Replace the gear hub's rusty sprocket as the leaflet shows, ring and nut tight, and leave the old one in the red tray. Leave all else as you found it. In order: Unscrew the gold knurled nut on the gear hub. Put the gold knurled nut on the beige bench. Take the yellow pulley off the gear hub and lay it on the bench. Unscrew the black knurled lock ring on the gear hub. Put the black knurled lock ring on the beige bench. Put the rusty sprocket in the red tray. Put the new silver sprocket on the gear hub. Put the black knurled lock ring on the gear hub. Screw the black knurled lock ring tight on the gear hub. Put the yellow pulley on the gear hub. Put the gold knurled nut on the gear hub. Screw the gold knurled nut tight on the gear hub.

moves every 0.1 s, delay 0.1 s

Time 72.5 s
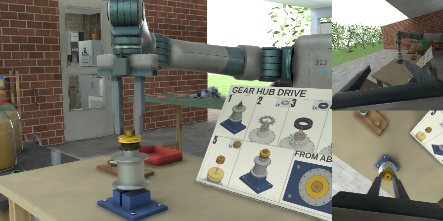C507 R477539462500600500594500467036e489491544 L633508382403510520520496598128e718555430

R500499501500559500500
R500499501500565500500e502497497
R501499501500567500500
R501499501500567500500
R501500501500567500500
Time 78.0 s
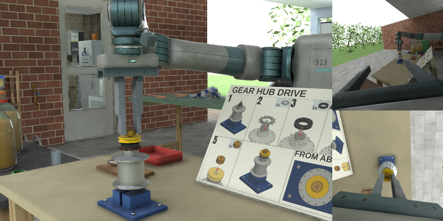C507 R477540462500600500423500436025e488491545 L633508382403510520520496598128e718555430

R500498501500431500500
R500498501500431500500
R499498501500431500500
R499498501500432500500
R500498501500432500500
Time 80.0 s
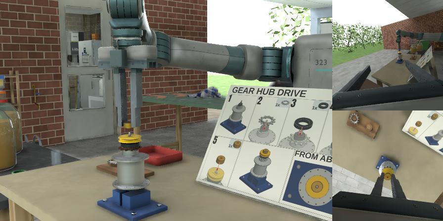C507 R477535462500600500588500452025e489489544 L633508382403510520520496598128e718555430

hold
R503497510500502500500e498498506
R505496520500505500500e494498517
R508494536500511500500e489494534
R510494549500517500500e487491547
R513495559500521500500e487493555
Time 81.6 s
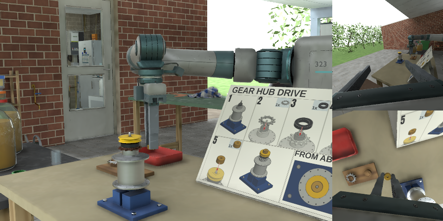C507 R488563505500600501524501403025e481499590 L633508382403510520520496598128e718556430

R501549500500523500500
R501538500500520500500
R501529501500516500500
R501520501
R500513501499504501500
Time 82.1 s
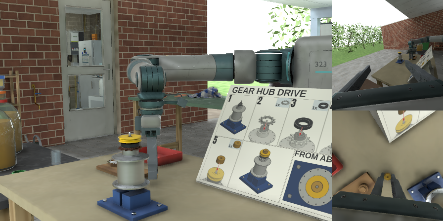C507 R488579505500600501497501400025e481505589 L633508382403510520520496598128e718556430

R500507501
hold
hold
hold
R500499500500500500521
hold
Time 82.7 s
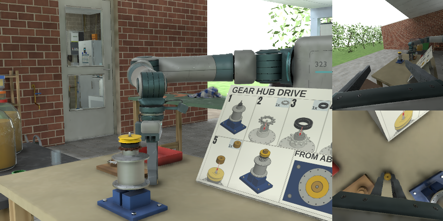C507 R488582505500600500495500400025e481507590 L633508382403510520520496598128e718556430

hold
hold
R501497501
R500490501
R500481501500502500500
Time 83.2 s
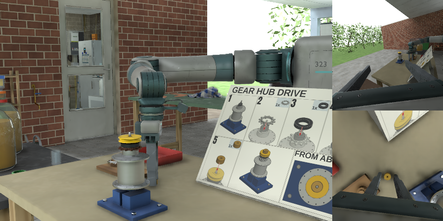C507 R488581505500600500495500400046e481506590 L633508382403510520520496598128e718556430

R500472500499507500500
R500466500498513500500
R500464499496518501500
R499464499496522501500
R500465499496523500500
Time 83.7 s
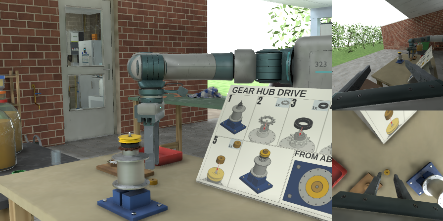C507 R488568504499600496475496403046e481502592 L633508382403510520520496598128e718556430

R501464500496523500505
R501463501495523500500
R501463501495523500500
R500463500495523499500
R500464497495523499509
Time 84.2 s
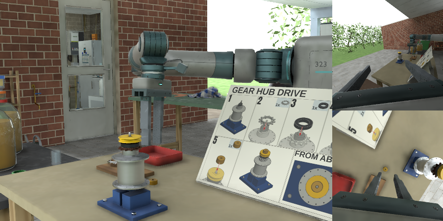C507 R488552504497599490443490418046e481498595 L633508382403510520520496598128e718556430

R499464494495523499500
R498465491495523498500
R497466487495523498503
R496468484495522498506e500485487
R496471480495522498500
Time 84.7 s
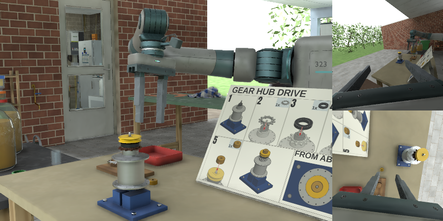C507 R487538501495599485420487441061e481494593 L633508382403510520520496598128e718556430

R495475476494522498503
R495482472494523497500
R493487468494523497503
R493492466494523497500
R492496465494522497504
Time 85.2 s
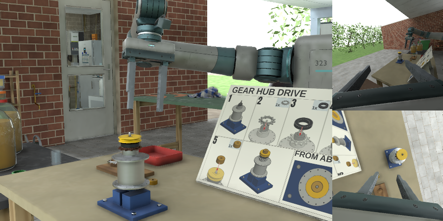C507 R483529487493597478404487477067e481489583 L633508382403510520520496598128e718555430

R493499466494522496500
R492500466493522496500
R492501466493522496500
R492502466493522496500
R491503466493522496500
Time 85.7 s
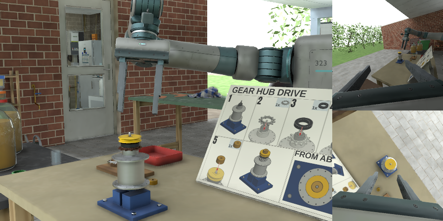C507 R480530471491596472401493511071e482489572 L633508382403510520520496598128e718555430

R492504468493521496500
R494505476494516497500
R497506485496510498500
R498505494
hold
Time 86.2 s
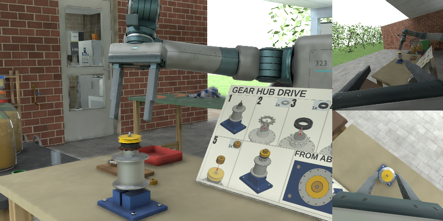C507 R477532462489594468405499532071e483491566 L633508382403510520520496598128e718555430

R500500501
hold
hold
R500505501
R500512500e500502499
R500518501
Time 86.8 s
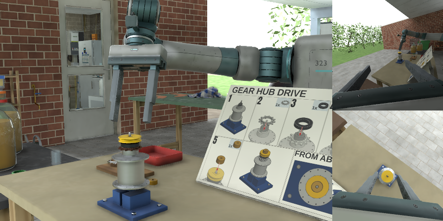C507 R477534461488594468405500533071e483492566 L633508382403510520520496598128e718555430

R500518501
R500516501
R500513501
R501509501
R501505501
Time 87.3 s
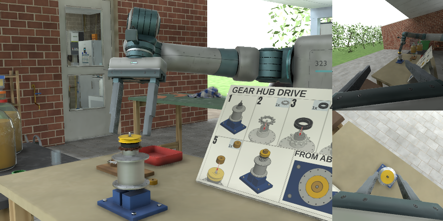C507 R477541461488594468405500533071e482494567 L633508382403510520520496598128e718555430

R500502501
hold
hold
R501499501500500499460
R501499501500500499460
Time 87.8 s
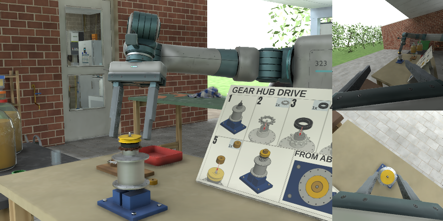C507 R477542461488594468405500533071e482494567 L633508382403510520520496598128e718555430

R501499501500500500460
R500499501500500500490
R500498501500500500490
R500497501500500500490
R501496501
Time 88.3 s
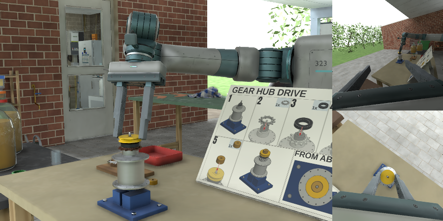C507 R477542461489594468405500533051e482494567 L633508382403510520520496598128e718555430

R501494501
R501492501
R500490501
R500488501
R501487501
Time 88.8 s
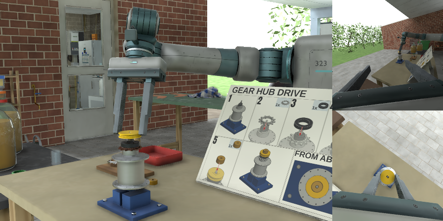C507 R477539461489594468405500533051e482493566 L633508382403510520520496598128e718555430

R501487501
R501489501
R500491500
hold
R500497501
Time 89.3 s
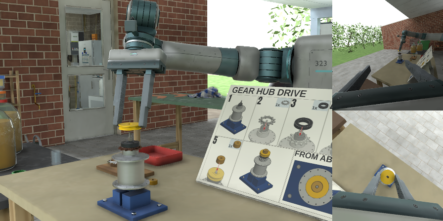C507 R477535461489594468405500533051e483492566 L633508382403510520520496598128e718555430

hold
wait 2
R493498507500502500500
R485498514500505500500
R472496526500510499500
R462495535501515499500
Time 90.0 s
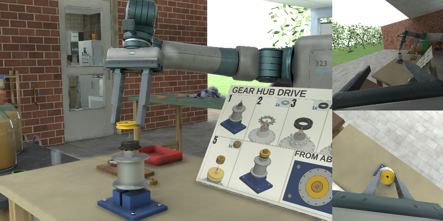C507 R475534463488594468406500535051e482491567 L633508382403510520520496598128e718555430

R452494541502519499500
R447495543502520499500
R447500544502521499500e499499523
R449508543501521500500
R455522538501521501500
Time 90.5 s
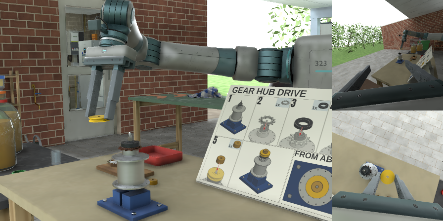C507 R453534481482595475421501561051e481492580 L633508382403510520520496598128e718556430

R461536532501520501500
R472550524501520501500
R483558516500521501500
R493562509499521502500
R498563504499520502500
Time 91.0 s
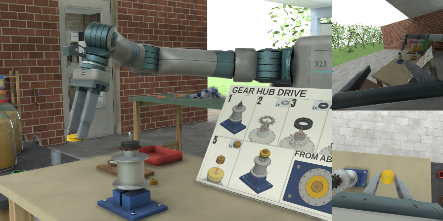C507 R439553493475595483444500583051e481500585 L633508382403510520520496598128e718556430

R500559502499520502500e500519493
R500552501499519502500
R500541502499515502500
R500531502499510502500
R501521501499505501500
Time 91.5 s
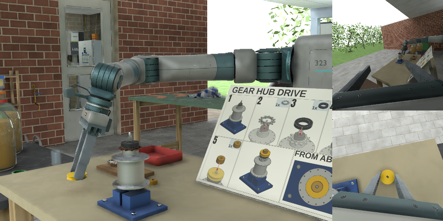C507 R438576493468594490468500595051e480507583 L633508382403510520520496598128e718555430

R501514500
R501506500
R501502501
hold
hold
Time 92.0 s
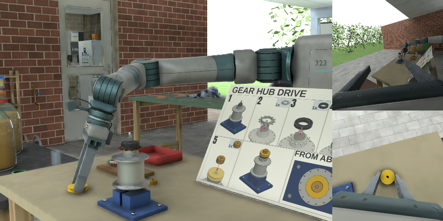C507 R438581493467594490471500596051e481509583 L633508382403510520520496598128e718555430

hold
R500500500
R500500500500500500519
hold
hold
hold
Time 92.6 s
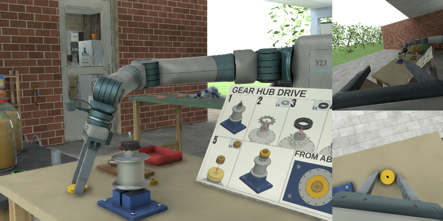C507 R438582493467594490471500596070e481509583 L633508382403510520520496598128e718555430

R501498501
R501490500
R501479500499501500500
R501463501498506498500
R501450502498511495500
R500440502497516493500
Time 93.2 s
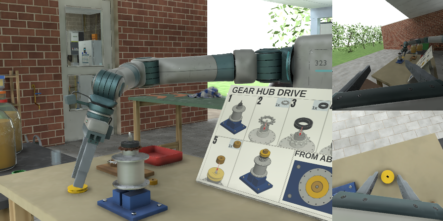C507 R438574493468594490475502597070e480505583 L633508382403510520520496598128e718555430

R501437501496519492500e500475485
R505436499496521492500
R511437496497522492503
R519442489498522491500
R527448481498522491494
